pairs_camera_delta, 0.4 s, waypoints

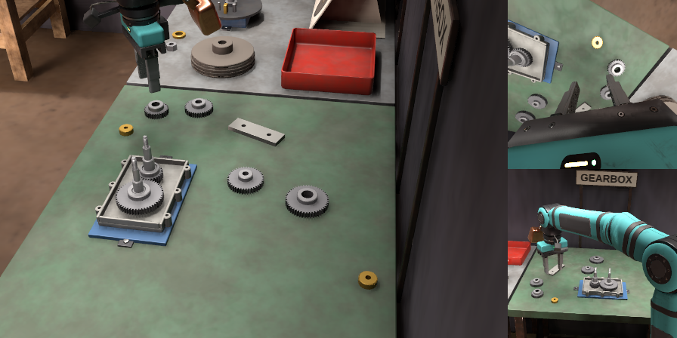R -199 -172 1192, 2 79 61, -44 -55 71, 50. Camera 1563, -1 -79 -62

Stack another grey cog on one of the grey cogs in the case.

position x=-5 y=-3 z=+86 rotation rx=+0.3 ry=-0.6 rz=-0.3
